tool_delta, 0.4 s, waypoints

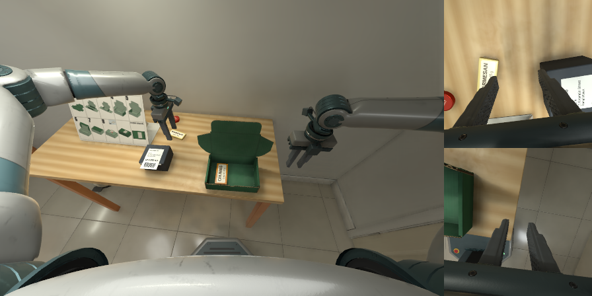R 290 509 314, 0 100 0, 100 0 -8, 32. L -257 547 526, 0 100 -1, -9 -1 -100, 70. Base. Head 0 52. Camera 1481, 0 79 61, 100 0 0

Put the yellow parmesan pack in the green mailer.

R500500500 L480421558501500533500 B500500500 E500500
